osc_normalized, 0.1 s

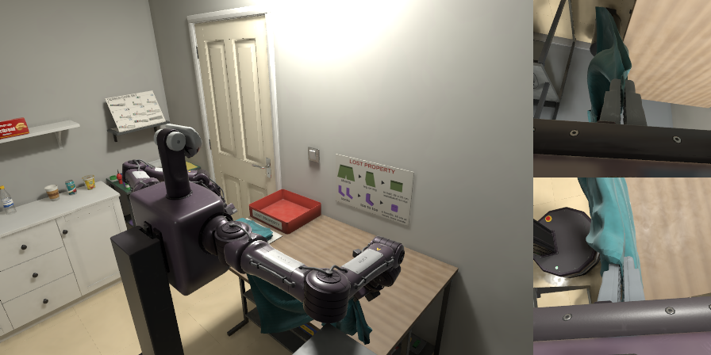R 392 -393 285, 9 58 -81, 99 -15 0, 3. L 397 212 285, 7 -58 -81, 99 13 0, 3. Base. Camera -399 -884 1100, 63 68 -39, 71 -70 -7

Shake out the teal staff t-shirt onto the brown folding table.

[-0.002, 0.007, 0.008, 0.000, 0.000, 0.000, 1.00, 0.002, 0.000, 0.004, 0.000, 0.000, 0.000, 0.90, 0.000, 0.000, 0.000]
